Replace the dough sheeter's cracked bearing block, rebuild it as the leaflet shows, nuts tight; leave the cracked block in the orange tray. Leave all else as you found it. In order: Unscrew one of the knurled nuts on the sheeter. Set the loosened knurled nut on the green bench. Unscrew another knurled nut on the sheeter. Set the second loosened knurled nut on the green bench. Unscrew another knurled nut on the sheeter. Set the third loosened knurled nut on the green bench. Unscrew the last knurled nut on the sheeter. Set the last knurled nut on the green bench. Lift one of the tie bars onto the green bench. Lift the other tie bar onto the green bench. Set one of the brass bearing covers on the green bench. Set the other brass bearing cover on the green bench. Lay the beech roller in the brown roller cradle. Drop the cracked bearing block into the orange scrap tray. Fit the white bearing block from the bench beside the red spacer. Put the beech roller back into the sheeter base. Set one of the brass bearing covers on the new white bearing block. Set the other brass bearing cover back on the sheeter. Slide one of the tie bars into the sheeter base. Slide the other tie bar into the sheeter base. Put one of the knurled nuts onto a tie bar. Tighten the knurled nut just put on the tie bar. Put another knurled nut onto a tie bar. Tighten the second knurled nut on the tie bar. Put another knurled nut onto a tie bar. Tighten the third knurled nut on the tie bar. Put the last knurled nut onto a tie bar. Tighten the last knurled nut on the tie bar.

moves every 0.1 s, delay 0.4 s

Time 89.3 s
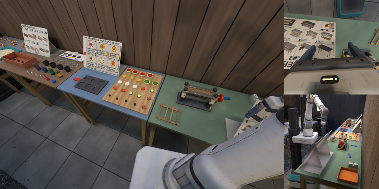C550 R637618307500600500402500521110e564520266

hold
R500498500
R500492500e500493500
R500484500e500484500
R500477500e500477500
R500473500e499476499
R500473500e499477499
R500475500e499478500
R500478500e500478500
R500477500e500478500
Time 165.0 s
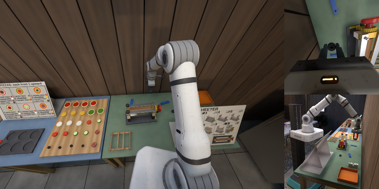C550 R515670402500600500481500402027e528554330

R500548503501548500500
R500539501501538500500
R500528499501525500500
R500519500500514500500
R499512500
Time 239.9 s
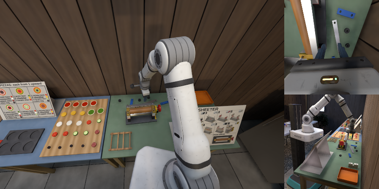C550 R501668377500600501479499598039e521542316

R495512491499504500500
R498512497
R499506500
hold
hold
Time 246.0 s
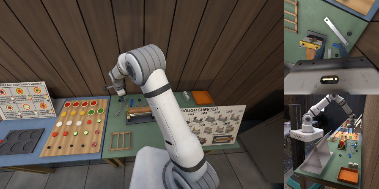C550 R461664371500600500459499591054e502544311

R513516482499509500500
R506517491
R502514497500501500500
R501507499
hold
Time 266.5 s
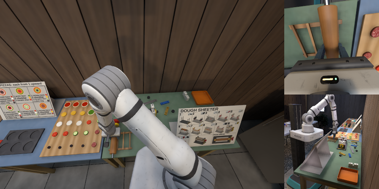C550 R449701313500600500400500494043e475554296

R500495500
R500487500
R500479500
R500474500500501500500
R501473501500505500500
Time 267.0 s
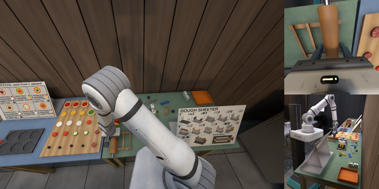C550 R449700313500600500400500494060e476554296

R502473503500512500500
R506473511500521499538
R512472523500529500500
R519473536500536500500
R524474546500540500500
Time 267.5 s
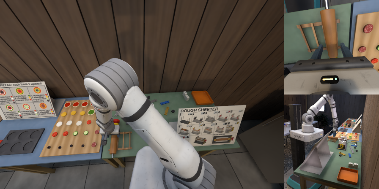C550 R450688313500600500400500502060e483545292

R526476551500541500500
R528476552500541500500
R528477550500540499500
R527478547500538499500
R522486540501535499500
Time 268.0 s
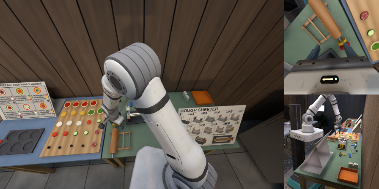C550 R459675331500600500419500559089e496538296

R516498530501532500500
R509509519500526500500
R504514509500519500500
R501512503501511500500
hold
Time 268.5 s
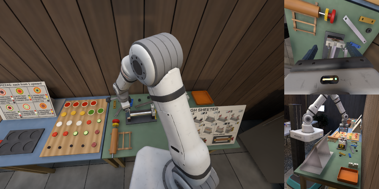C550 R470667351500600500466500594098e505537302

R500502500
hold
hold
hold
hold
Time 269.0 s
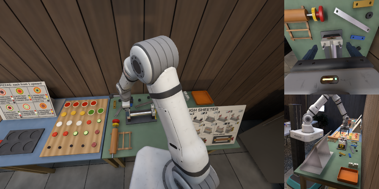C550 R472671355500600500489500599098e505540307

R500506500
R500513500
R500519500
R500521500
R500518500
R500513500500500500460
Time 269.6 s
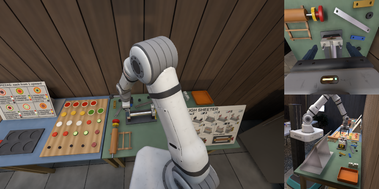C550 R472673355500600501489499599098e505541307

R500506500500500500460
R500502500500500500460
R500499500500500500460
R500499500500500500460
R500499500500500500490
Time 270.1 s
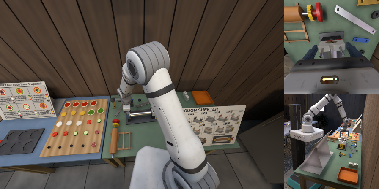C550 R472682355500600500489500599097e501546312

R500498500500500500490
R500490500500500500490
R501481500
R501471499
R500465499
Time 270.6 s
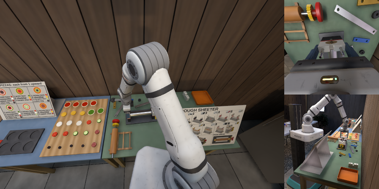C550 R472682355500600500489500599083e501546312

R499462499
R500461500
R504458501500501500500
R510457503500502500500
R523465507500503500500
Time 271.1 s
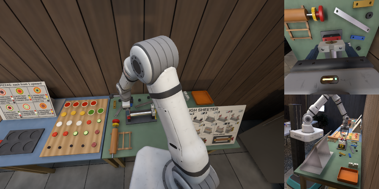C550 R472668355500600500489500599083e506538305

R538477512499503500500
R552494516499503499500
R561505518500504499500
R565512519500504499500
R566512520500503500500
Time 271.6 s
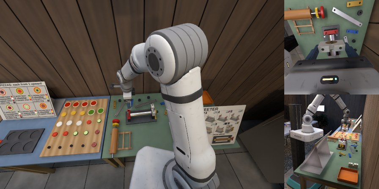C550 R481650358500600500492500600083e516530297

R566512520500503500500
R565512521501503499500
R565513521501503499500
R565513521500503499500
R566513520500504499500
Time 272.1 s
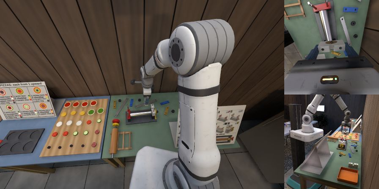C550 R512654367499600499498501600083e529531303

R565513520501504499500
R565513520501503500500
R566514521500503500500
R566513521500503499500
R565512521500503499500
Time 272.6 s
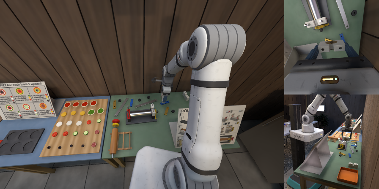C550 R542660376500600500504500600083e540534310

R565511520501503499500
R566512520501504499500
R566513520500504499500
R566513520500503500500
R565513520500503500500
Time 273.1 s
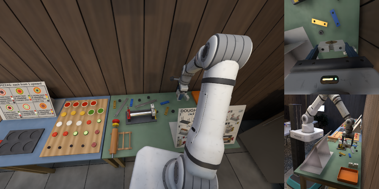C550 R577667387500600500510500600083e560545321

R566513520501503499500
R565513520501504499500
R564513520501504499500
R560515519500503500500
R552518516500503499500
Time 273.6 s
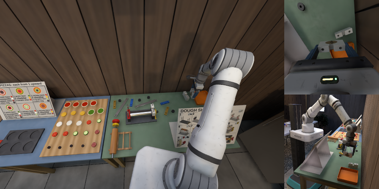C550 R610674396500600499516501599083e578561328

R535522511
R518523506501502499500
R505516502
hold
R499501500
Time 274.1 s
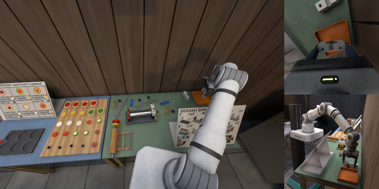C550 R638682404500600499521501598083e592585333

hold
hold
hold
hold
hold
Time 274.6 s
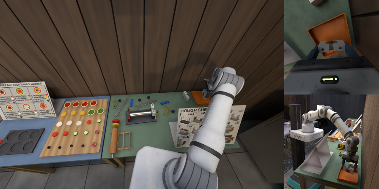C550 R639687405500600500522500598083e593588334

R500508501
R500517502
R500525502
R500525502
R500518500
R500511499
hold
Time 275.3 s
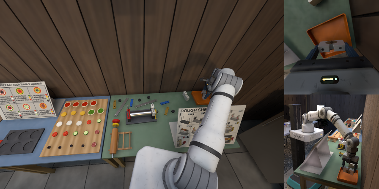C550 R639690405500600500522500598083e594591335

R500501500
hold
hold
hold
R500500499500500500515
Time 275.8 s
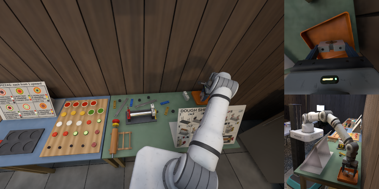C550 R639698406500600500522500598083e594597336

hold
hold
R500499500
hold
hold
R500495500
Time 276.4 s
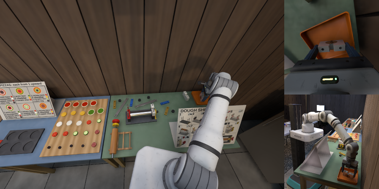C550 R639698406500600500522500598097e594597336

R500487500
R498477500500498500500
R495471500500496500500
R483472501500493500500
R467478503500490500500
R449485505500487500500
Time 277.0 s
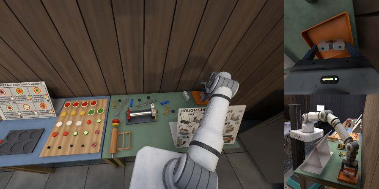C550 R639695406500600500522500598098e594594336

R438490506500486500500
R437496506500487500500
R444502505499488501500
R459510504499489501500
R477518502500491500500
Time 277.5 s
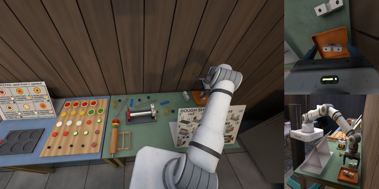C550 R627685407501600500508500600098e587582335

R491518501500494500500
R498510500
hold
hold
hold
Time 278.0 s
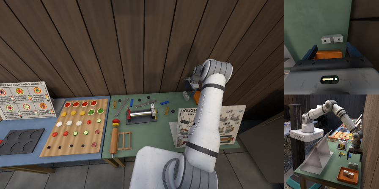C550 R603688409501600500487500599098e575577339

R500500500
hold
hold
R499506500
R499512500
R498518501
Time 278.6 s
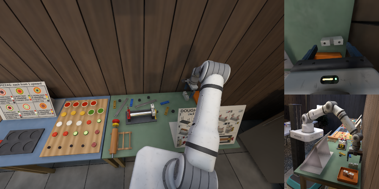C550 R603690410500600500486500599098e575577339

R499519501
R499516500
R500511500501500500460
R500505500501500500460
R500502499500500500460
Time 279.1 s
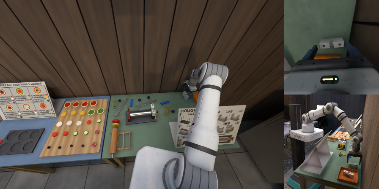C550 R602696410500600500486500599098e575581341

hold
R500500500500500500460
R500500500500500500490
R500498500500500500490
R498490500500500500490
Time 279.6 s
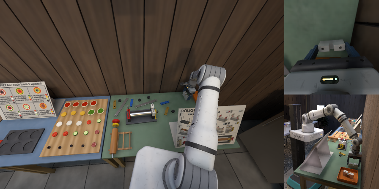C550 R602699410500600500486500599084e576583341

R495480499
R482472497
R468471494
R451475492
R441480490
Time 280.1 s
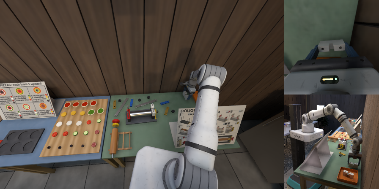C550 R602696410500600500486500599083e575581340

R437483489
R436483490
R436483490
R435482489
R436482486500501501500
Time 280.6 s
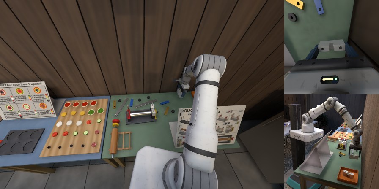C550 R581685406501600500486500599083e565568338

R436482484
R437483481
R438483478
R441482474
R443481471
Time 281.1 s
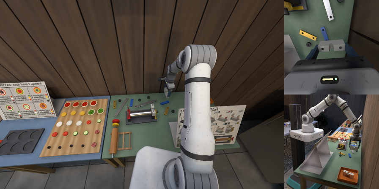C550 R549676401500600501487500599083e547556333

R444482467499501500500
R445482465
R446482463
R447482461
R448483460
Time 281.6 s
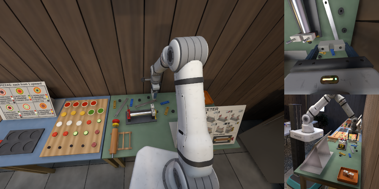C550 R516667387500600500487500599083e528544321

R448483460
R449484462
R452487464
R462498472
R474509480500501501500
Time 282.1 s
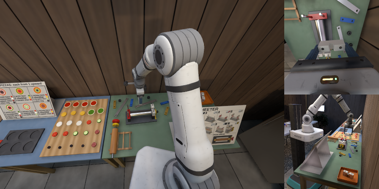C550 R489658368501600500488500599083e517536307

R487515490
R495512496
R499507499
hold
R500500501
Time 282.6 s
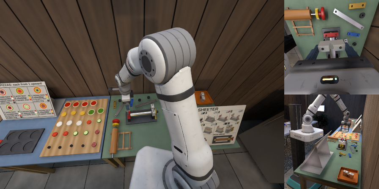C550 R473658355500600500488500599083e510534300

hold
hold
hold
R500500500
R501501500
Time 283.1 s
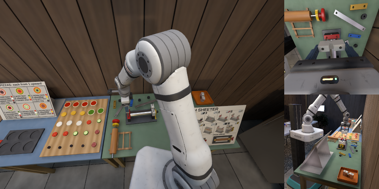C550 R472661355500600500488500599083e509535301

R501503500
R501504500
R500505500
R500505500
R500505500
R500505500
R501505500
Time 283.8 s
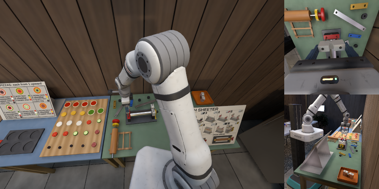C550 R472662355500600500488500599083e508536302

R501505499
R500505499
R500505500
R500505500
R500505500
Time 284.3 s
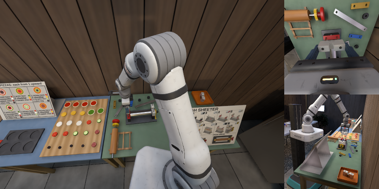C550 R473665355500600500488500599083e507537304

R500503500
R500502500
hold
hold
hold
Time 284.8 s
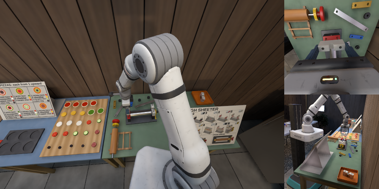C550 R472667355500600500488500599083e507538305

hold
R500505500
R500511500
R500517500
R500519500
R500520499
R500520499
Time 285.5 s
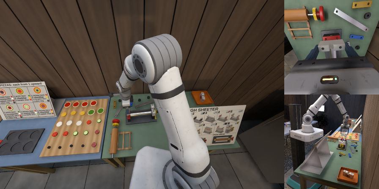C550 R472670355500600500488500599083e506540306

R499517500
R499512500
R500507500
R500504499
hold
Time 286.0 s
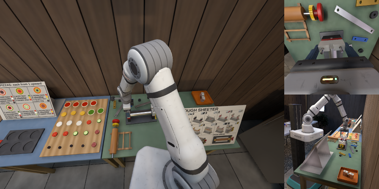C550 R472680355500600500488500599083e502545311

hold
R500500500
hold
hold
hold
R500500500500500500515
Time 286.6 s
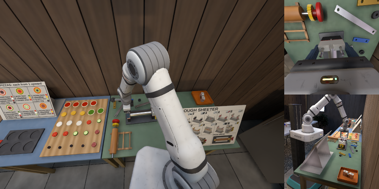C550 R472681355500600500488500599083e502546312

hold
hold
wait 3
R500498500
R501492500
R501485500500499500500
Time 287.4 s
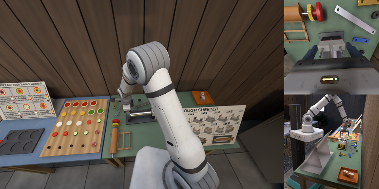C550 R472681355500600500488500599098e502546312

R501480500500496500500
R500475498500489500500
R498468495500480500500
R494464489500472500462
R488470480500466500500
R482484469500462499500
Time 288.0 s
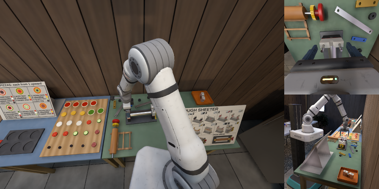C550 R472675355500600500485500599098e503543309

R477502459500462499500
R474517452500463500500
R473525450499465500500
R474528450499466500500
R474528451500467500500
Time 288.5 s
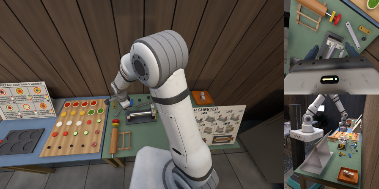C550 R466663343500600501431500572081e505534297

R476529454500469500500
R481531464499471500500
R488531477499476501500
R494525490499483501500
R498516497500490501500
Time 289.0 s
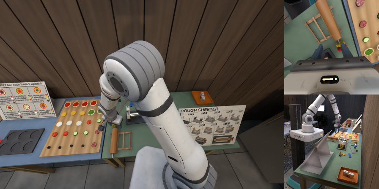C550 R453676319501600501402501521060e491538290

hold
R500501500500499500500
hold
hold
hold
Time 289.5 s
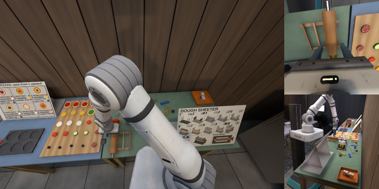C550 R449687313500600500400500494060e483545291

R501509500
R501518500
R501525500
R500526500
R501523500
R501517500500500500460
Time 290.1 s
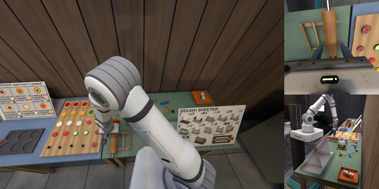C550 R449690313500600500400500494060e481547292

R500509500500500500460
R500503500500500500460
R500500500500500500460
R501500500500500500490
R501500500500500500490
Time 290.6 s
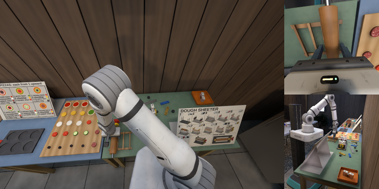C550 R450700313500600500400500494049e476554296

R501498500500500500490
R500491500
R500480501
R500463501
R503449502500502500500
R507439506500506500500
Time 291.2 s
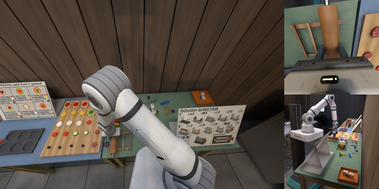C550 R450700313500600500400500494043e476553295

R512436512500510500500
R521439520500516500500
R530445528500522500500
R539457535500529500500
R544469540501534500500
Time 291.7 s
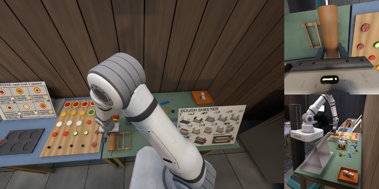C550 R452678315500600500400500499043e492537288

R549482543501537499500
R551491545500538499500
R552497547500539499500
R551500547501539499500
R548501544501538499500
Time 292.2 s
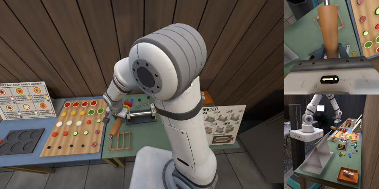C550 R469656330499600500410499544043e512527286

R544503540501536500500
R532511530501532500500
R520520518500527499500
R508522508500517499500
R502518503500509500500
